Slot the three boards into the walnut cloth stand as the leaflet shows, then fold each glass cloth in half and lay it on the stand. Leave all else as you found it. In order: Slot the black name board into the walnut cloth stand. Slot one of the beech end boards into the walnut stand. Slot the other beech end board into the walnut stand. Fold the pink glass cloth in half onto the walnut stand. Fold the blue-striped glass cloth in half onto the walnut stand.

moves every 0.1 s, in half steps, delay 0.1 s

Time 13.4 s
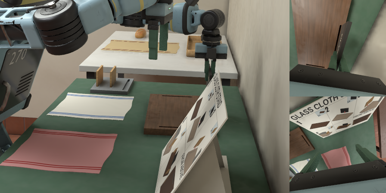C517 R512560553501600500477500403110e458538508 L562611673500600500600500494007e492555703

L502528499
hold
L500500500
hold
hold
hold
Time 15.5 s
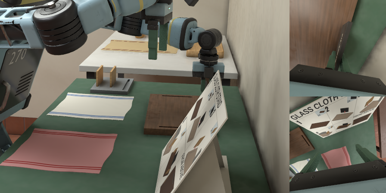C517 R512560553500600500477500403110e458538508 L560627675499600500600501496021e491562703

L498438501
L489420510
L478416523
L456442546e467470570
L436478568
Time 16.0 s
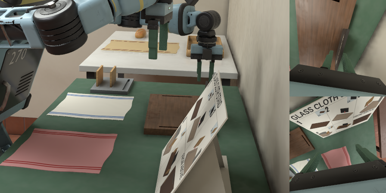C517 R512560553501600500477500403110e458538508 L557609678499600500600501495029e489556708

L427500580498502501500
L425504580
L424506579
L424506579
L424506579
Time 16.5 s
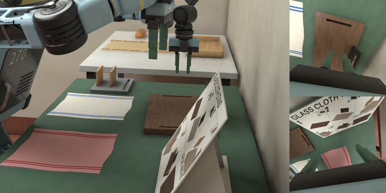C517 R512560553501600500477500403110e458538508 L537608698500600500600500495029e472554732

L425506580
L425506580498502501500
L424506579
L426504578500502500500
L426504578
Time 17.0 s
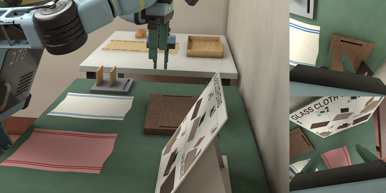C517 R512560553501600500477500403110e458538508 L517609720500600500600500493029e449549747

L425504580
L425504580e409472521
L426504578e413478515
L427504580500502500500
L427504580
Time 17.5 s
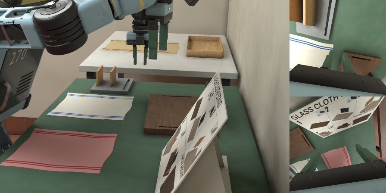C517 R512560553501600500477500403110e458538508 L496609741500600500600500493029e425542754

L427506580
L427504580
L425506580e428488493
L427508577500502500500
L434516571
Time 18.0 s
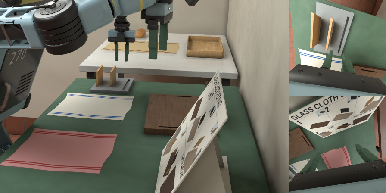C517 R512560553501600500477500403110e458538508 L476611762500600500600500492029e405536753

L454528549
L477538526
L493526508
hold
L500500500
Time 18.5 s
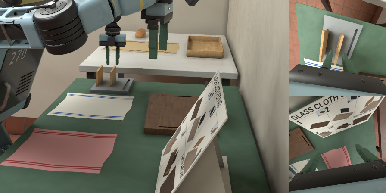C517 R512560553501600500477500403110e458538508 L467617771500600500600500491029e398536752

hold
L502504499
L502520499
L502538499
L500550500e514516504
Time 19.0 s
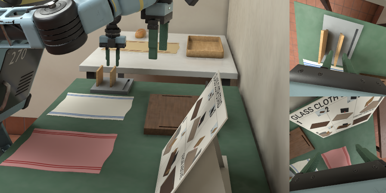C517 R512560553501600500477500403110e458538508 L467620771500600500600500491029e399536752

L500554500e514518504
L502548499499500498500
L502538499
L500522500
hold
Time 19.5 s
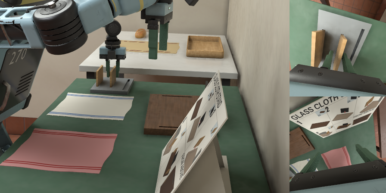C517 R512560553501600500477500403110e458538508 L467632771500600499600500491029e403539754

hold
L500500500500500500470
hold
L500500500
hold
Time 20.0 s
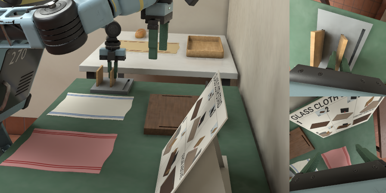C517 R512560553501600500477500403110e458538508 L467633771500600500600500491008e404540754

hold
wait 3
L500472500
L500442500
L502422499
L506416494
